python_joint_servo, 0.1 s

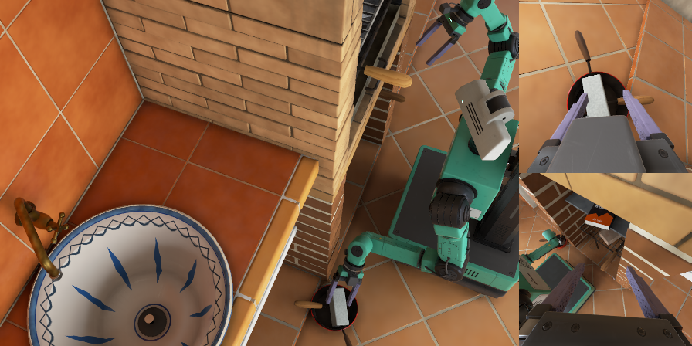R joints -35 81 91 109 -57 107 -4, 295 -275 637, 46 46 -76, 59 -80 -13, 80. L joints -23 11 2 103 -29 -80 128, 297 437 117, 6 64 -77, 86 36 36, 67. Torso joints 148. Camera 168 1006 2136, 26 -40 -88, -91 -41 -8
right.servo_j([-0.603, 1.421, 1.591, 1.894, -0.990, 1.872, -0.073])
right.gripper.move(0.080)
left.servo_j([-0.400, 0.197, 0.027, 1.795, -0.508, -1.391, 2.233])
left.gripper.move(0.067)
torso.move(0.148)

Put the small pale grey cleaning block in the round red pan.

right.servo_j([-0.603, 1.420, 1.591, 1.895, -0.991, 1.872, -0.074])
left.servo_j([-0.405, 0.200, 0.039, 1.871, -0.498, -1.453, 2.189])
